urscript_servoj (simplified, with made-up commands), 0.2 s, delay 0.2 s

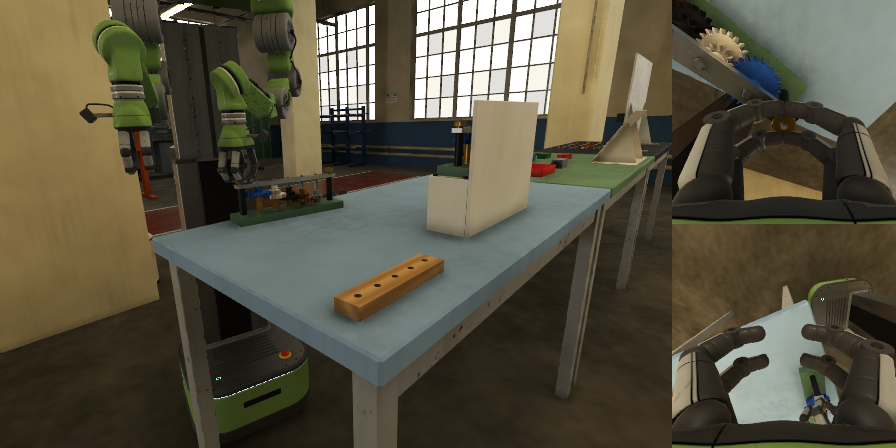R joints 12 -36 86 63 118 151 -67, 422 -268 1021, 0 1 -100, -99 12 0, 35, tips 18 -26 130, 18 25 131, -18 25 131, -18 -25 131. L joints -40 -31 82 54 132 132 -57, 364 -41 966, 0 0 -100, 65 -76 0, 0, tips 18 6 130, 18 -6 131, -18 -4 130, -18 5 131. Torso joints 813. Base. Camera 1320 -308 1118, -83 48 -27, 51 86 -3
right: servoj([0.2063, -0.6201, 1.4991, 1.1067, 2.0562, 2.6342, -1.1751])
right: rq_move(184)
right: set_thumb([0.018, -0.026, 0.130])
right: set_index([0.018, 0.025, 0.131])
right: set_middle([-0.018, 0.025, 0.131])
right: set_ring([-0.018, -0.025, 0.131])
left: servoj([-0.7015, -0.5473, 1.4330, 0.9358, 2.2988, 2.2995, -0.9965])
left: rq_move(255)
left: set_thumb([0.018, 0.006, 0.130])
left: set_index([0.018, -0.006, 0.131])
left: set_middle([-0.018, -0.004, 0.130])
left: set_ring([-0.018, 0.005, 0.131])
set_torso([0.813])
set_base([0.000, 0.000, 0.0000])

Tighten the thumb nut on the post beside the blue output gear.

right: servoj([0.2061, -0.6237, 1.5118, 1.1009, 2.0491, 2.6425, -1.1817])
right: set_index([0.018, 0.025, 0.130])
right: set_middle([-0.018, 0.026, 0.131])
left: servoj([-0.7000, -0.5663, 1.4785, 0.8991, 2.3149, 2.2797, -1.4443])
left: set_thumb([0.018, 0.002, 0.128])
left: set_index([0.018, 0.003, 0.127])
left: set_middle([-0.018, 0.001, 0.127])
left: set_ring([-0.018, -0.003, 0.127])
set_torso([0.811])
set_base([0.000, 0.000, 0.0003])
